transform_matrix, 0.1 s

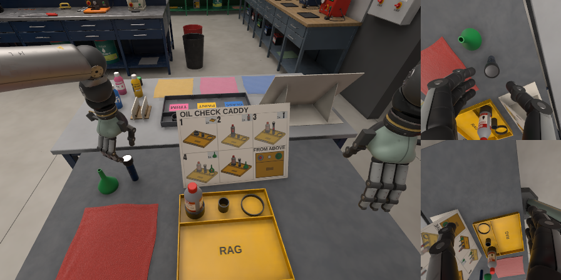R 461 -310 293, -1 0 -100, -100 0 1, 126, tips 0 -75 145, 23 74 147, 0 74 147, -23 74 147. L 588 358 180, 0 -2 -100, 93 -36 0, 56, tips 0 38 145, 23 -36 147, 0 -37 147, -23 -36 147. Base. Camera 138 10 678, 72 8 -69, 11 -99 0
right matrix: 0.002 -1.000 -0.012 0.461 -1.000 -0.002 0.000 -0.310 0.000 0.012 -1.000 0.293; gripper: 0.126; thumb: 0.000 -0.075 0.145; index: 0.023 0.074 0.147; middle: 0.000 0.074 0.147; ring: -0.023 0.074 0.147
left matrix: 0.364 0.932 -0.001 0.588 0.931 -0.364 -0.015 0.358 -0.015 0.004 -1.000 0.180; gripper: 0.056; thumb: 0.000 0.038 0.145; index: 0.023 -0.036 0.147; middle: 0.000 -0.037 0.147; ring: -0.023 -0.036 0.147
base: 0.000 0.000 0.000

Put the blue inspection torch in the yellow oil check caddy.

right matrix: 0.002 -1.000 -0.012 0.461 -1.000 -0.002 -0.001 -0.310 0.001 0.012 -1.000 0.293
left matrix: 0.363 0.932 0.002 0.591 0.932 -0.363 -0.010 0.365 -0.008 0.006 -1.000 0.162; gripper: 0.057; middle: 0.000 -0.036 0.147; ring: -0.023 -0.035 0.147
